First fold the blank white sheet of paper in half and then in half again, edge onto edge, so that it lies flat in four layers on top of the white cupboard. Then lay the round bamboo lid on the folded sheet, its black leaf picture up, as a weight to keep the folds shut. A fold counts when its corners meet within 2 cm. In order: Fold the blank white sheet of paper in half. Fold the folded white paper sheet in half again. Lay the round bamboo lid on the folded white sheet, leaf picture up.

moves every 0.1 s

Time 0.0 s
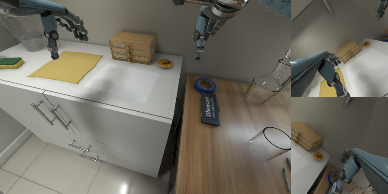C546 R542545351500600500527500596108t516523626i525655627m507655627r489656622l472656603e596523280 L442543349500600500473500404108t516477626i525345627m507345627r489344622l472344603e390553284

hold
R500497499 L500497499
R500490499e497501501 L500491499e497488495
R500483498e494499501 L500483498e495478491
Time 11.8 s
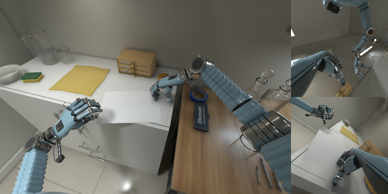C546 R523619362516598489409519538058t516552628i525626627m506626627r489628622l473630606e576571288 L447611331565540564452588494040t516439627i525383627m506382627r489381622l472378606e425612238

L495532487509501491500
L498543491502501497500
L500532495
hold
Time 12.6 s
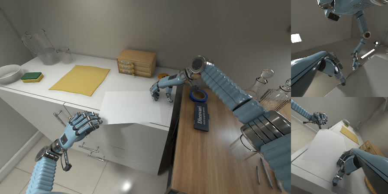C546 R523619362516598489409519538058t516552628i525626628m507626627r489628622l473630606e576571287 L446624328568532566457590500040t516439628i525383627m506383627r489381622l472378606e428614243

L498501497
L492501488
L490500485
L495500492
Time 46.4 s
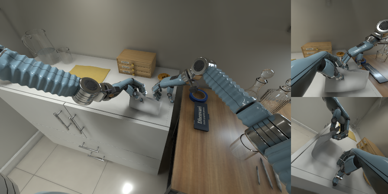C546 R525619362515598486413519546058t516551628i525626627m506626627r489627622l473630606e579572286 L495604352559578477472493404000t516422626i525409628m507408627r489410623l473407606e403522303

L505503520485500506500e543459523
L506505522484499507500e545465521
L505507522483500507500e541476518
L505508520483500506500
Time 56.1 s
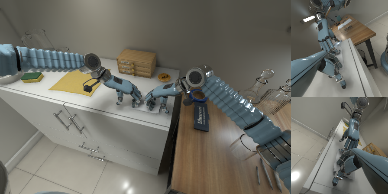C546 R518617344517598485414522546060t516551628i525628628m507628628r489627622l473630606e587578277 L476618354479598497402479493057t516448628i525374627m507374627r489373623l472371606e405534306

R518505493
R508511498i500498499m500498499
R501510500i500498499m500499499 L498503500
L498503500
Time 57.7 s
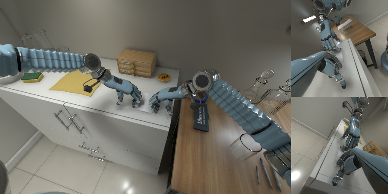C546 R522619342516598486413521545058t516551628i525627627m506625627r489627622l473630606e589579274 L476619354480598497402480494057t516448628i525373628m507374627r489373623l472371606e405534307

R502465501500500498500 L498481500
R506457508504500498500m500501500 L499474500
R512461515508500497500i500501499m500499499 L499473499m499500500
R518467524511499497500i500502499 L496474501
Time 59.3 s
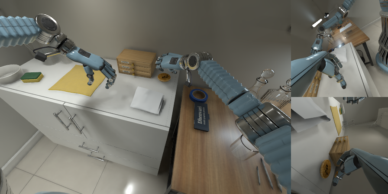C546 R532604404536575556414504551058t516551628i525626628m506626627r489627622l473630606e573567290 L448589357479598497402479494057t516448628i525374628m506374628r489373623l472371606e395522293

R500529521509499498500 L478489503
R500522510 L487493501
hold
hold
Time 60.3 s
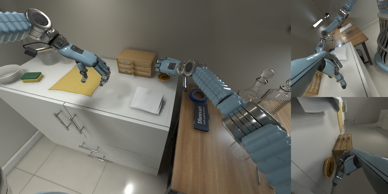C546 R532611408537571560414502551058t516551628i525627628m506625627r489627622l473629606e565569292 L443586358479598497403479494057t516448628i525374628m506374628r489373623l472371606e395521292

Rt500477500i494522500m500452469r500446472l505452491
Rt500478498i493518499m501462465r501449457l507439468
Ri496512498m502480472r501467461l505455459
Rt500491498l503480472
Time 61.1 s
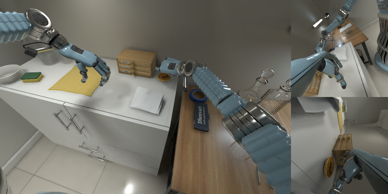C546 R532611408537571560414502551073t516522627i517655627m507569582r490563572l479561564e565569292 L443587358479598497403479494057t516448628i525374628m506374628r489373623l472371606e395521292

Rl501500499
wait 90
R497509504501500500500
R495518508502500501500
R495520506
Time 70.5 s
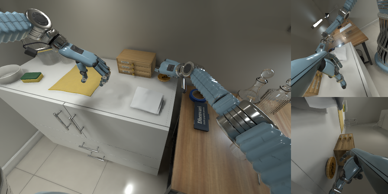C546 R531615410536570561414500551074t516522627i517655627m507569582r491563572l479561563e560568293 L443587358479598497403479494057t516448628i525374628m506374628r489373623l472371606e395521292

R498517502
R500512500500501500500
R501507499
R504501498
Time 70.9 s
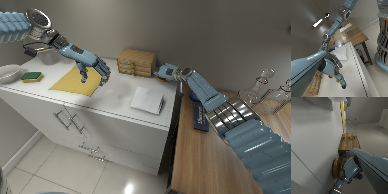C546 R531620411536570561414500551074t516522627i517655627m507569582r491563572l479561563e554567294 L443587358479598497403479494057t516448628i525374628m506374628r489373623l472371606e395521292

R507500494
R508501490e527513490
R509501489t500502500i500499500
R509502489502499503500
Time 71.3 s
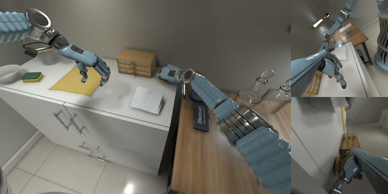C546 R534620408537570561414500551073t516522627i517655627m507569582r491563572l479561563e563572291 L443587358479598497402479494057t516448628i525374628m506374628r489373623l472371606e395521292

R509503488503499505500t500507500i500495501
R509504490504500507500t500504500i500495500
R508504492504500507500t500503500
R505503495503500505500t500501500
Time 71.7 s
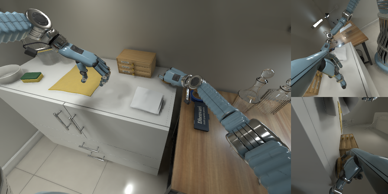C546 R537622404530570565414490551065t516527627i517650627m507569582r491563572l479561563e569579285 L443587358479598497402479494057t516448628i525374628m506374628r489373623l472371606e395521292

hold
hold
Rt500503500i500493500
Rt500506502i500487500
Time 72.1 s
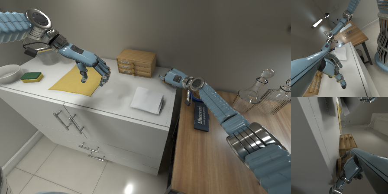C546 R538622403529570566415488551064t516528627i517649627m507569582r491563572l479561563e570580284 L443587358479598497403479494057t516448628i525374628m506374628r489373623l472371606e395521292

Rt500511500i500487500
Rt500512500i500487500
Ri500488500
Rt500502501i500499501m500500499r500500499l501500499
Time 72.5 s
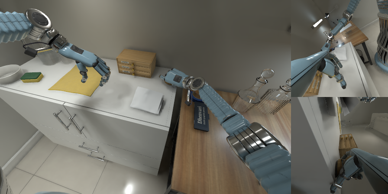C546 R538622403529570566415488551051t515535628i517635627m507569582r491563572l479561563e570580284 L443586358479598497403479494057t516448628i525374628m506374628r489373623l472371606e395521292

Rt501501500i500495501m500499496r500500496l501500497
Rt501504501i500488502m500499496l501500496 L500500500
Rm500499496r500500496l501500496 L499500500
Ri500492501m500499496r500500496l501500496
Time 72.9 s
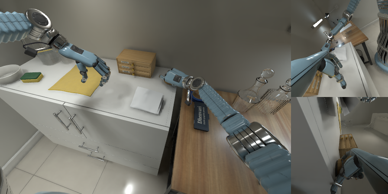C546 R538622403529570565415488551052t515532627i516634628m507568577r491563568l479561559e570580285 L443586358479598497403479494057t516448628i525374628m506374628r489373623l472371606e395521292

Rm500499496r499500496
R500500500m500499496r499500496l501500497 L501500500
Rm500500496r499500496l500500497
Rm500500496r500500496l500500497
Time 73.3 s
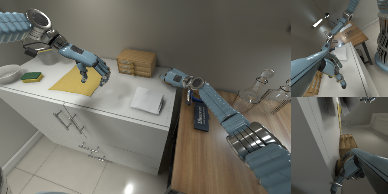C546 R538622403529570565415488551052t515532627i516635628m507567572r491562563l479561555e570580285 L443587358479598497403479494057t516448628i525374628m506374628r489373623l472371606e395521292

Rm500500496r500500496l500500497
R499500499
R497496499m500501497r499501498l500501498
R495491499
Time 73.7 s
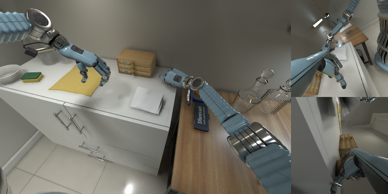C546 R538622403529570565415488551052t515532627i516635628m507567568r491562559l478562552e570580284 L443587358479598497403479494057t516448628i525374628m506374628r489373623l472371606e395521292

R494487499 L500499499
R494487499t501507502m500501499r500502499l501500499
R495488498
R496488498 L500500500
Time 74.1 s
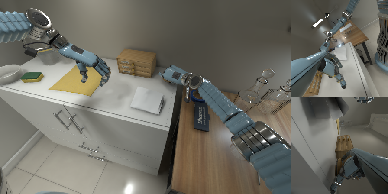C546 R535617403529570565415488551051t516535628i516635628m507569566r490564558l478562551e573579284 L443586358479598497403479494057t516448628i525374628m506374628r489373623l472371606e395521292

R495488498
R495488499
R495488499
R496489499t499504500
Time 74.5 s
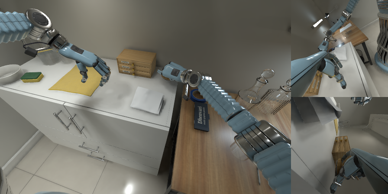C546 R533612402529570566415488551051t517535628i516635628m507569566r491564558l478562551e574577284 L443587358479598497402479494057t516448628i525374628m506374628r489373623l472371606e395521292

R498493499
R499497499
hold
hold
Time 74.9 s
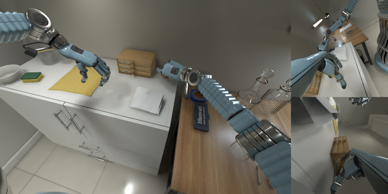C546 R532610402529570565415488551052t516534628i516635628m507569566r491564558l478562551e575577284 L443587358479598497403479494057t516448628i525374628m506374628r489373623l472371606e395521292

R492490488
R484481476
R481476470
R481478470
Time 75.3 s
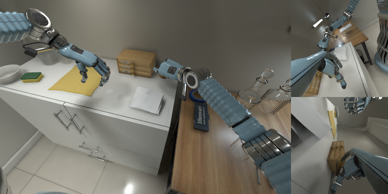C546 R527603394529570566415488551052t516534628i516635628m507569566r491564558l478562551e579581280 L443587358479598497402479494057t516448628i525374628m506374628r489373623l472371606e395521292

R480484469
R480490468
R479495466
R478498465
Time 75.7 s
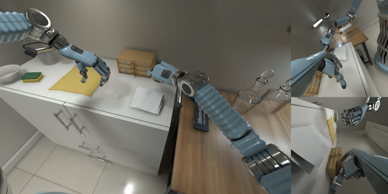C546 R517598378529570566415488551052t516534628i516635628m507569566r491564558l478562551e579588273 L443587358479598496402479494057t516448628i525374628m506374628r489373623l472371606e395521292

R477500465
R478501466
R479506468
R482513471
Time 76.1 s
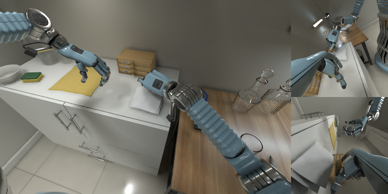C546 R509600366529570566415487551052t516534628i516635628m507569566r491564558l478562551e576596266 L443587358479598496402479494057t516448628i525374628m506374628r489373623l472371606e395521292

R488525481
R495534491
R500532499
R501524502
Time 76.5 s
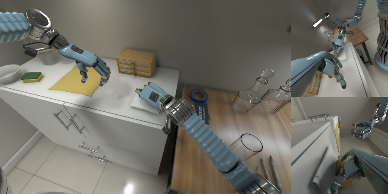C546 R506613361529570566415488551052t516534628i516635628m507569566r491564558l478562551e573602259 L443587358479598497403479494057t516448628i525374628m506374628r489373623l472371606e395521292

R501519503499500499500
R501515504498500497500
R501511503498500497500
R500508501499500497500t501505502i501490500
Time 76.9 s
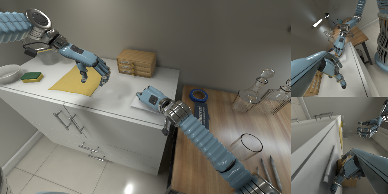C546 R507619362531570564414492551052t516534628i516635628m507569566r491564558l478562551e573603259 L443587358479598497403479494057t516448628i525374628m506374628r489373623l472371606e395521292

R500505500499500498500
R500503499
Rt500506500i500490501
hold
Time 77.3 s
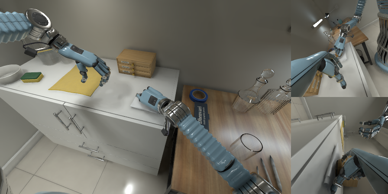C546 R506620362533570563414494551051t515534628i516634627m507569566r491564558l478562551e572602260 L443587358479598497403479494057t516448628i525374628m506374628r489373623l472371606e395521292

hold
hold
hold
Rt502505500i501494501m500499503r500500502l501500502
Rt501502500i500503501m500499510r500499509l501500504
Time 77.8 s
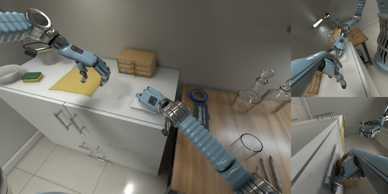C546 R506620362532570563414494551052t515534627i516636628m507568568r491564559l479562552e572602260 L443587358479598497403479494057t516448628i525374628m506374628r489373623l472371606e395521292

Rt501500499i500508500m500502510r500499508l502497508
Rt501499499i500508499m500501512r500500510l501499509
Ri501507499m500501507
R500497500t502497501i501510499r500500503
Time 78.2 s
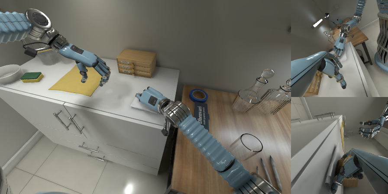C546 R506620362532570563414494551056t515534626i516645627m507569581r491563570l479560561e572602260 L443587358479598497403479494057t516448628i525374628m506374628r489373623l472371606e395521292

R500483500t502490500i501511499r500500502l501500501
R501468500t501492498i500508499
R502461499t500489498i500505500
R505461497t499494500i499501501
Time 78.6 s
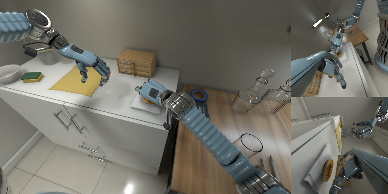C546 R507609362532570564414493551071t517525625i517656626m507569581r491563572l480561563e574599264 L443587358479598497403479494057t516448628i525374628m506374628r489373623l472371606e395521292

R514467492t499497501
R524474486
R529478483i500499500
R530480483
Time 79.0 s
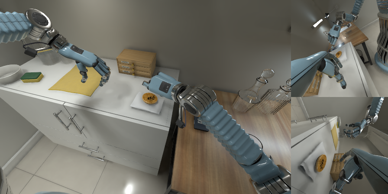C546 R516597357532570564414493551074t516522627i516656627m507569581r491563572l480561563e583595263 L443587358479598497402479494057t516448628i525374628m506374628r489373623l472371606e395521292

R530481483t500501500
R531481482
R531480482
R529481484
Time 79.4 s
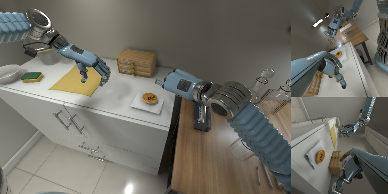C546 R530587348532570564414493551072t516523627i516655627m507569581r491563572l480561563e595590257 L443587358479598497402479494057t516448628i525374628m506374628r489373623l472371606e395521292

R518489490
hold
hold
R500500500
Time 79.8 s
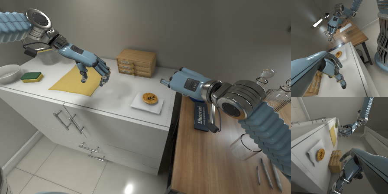C546 R533586347532570564414493551072t516523627i516655627m507569581r491563572l480561563e599588254 L443587358479598497403479494057t516448628i525374628m506374628r489373623l472371606e395521292

hold
hold
hold
hold
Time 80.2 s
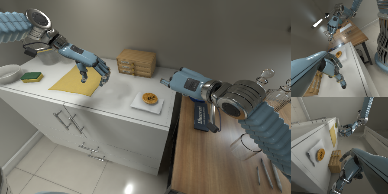C546 R533585347532570563414493551072t516523627i516655627m507569581r491563572l480561563e599588254 L443587358479598497403479494057t516448628i525374628m506374628r489373623l472371606e395521292

hold
hold
hold
hold
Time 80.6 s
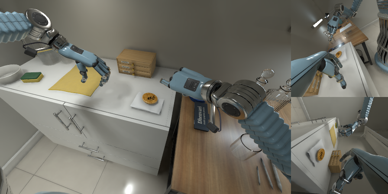C546 R533585347532570563414493551072t516523627i516655627m507569581r491563572l480561563e599588255 L443587358479598497403479494057t516448628i525374628m506374628r489373623l472371606e395521292

done
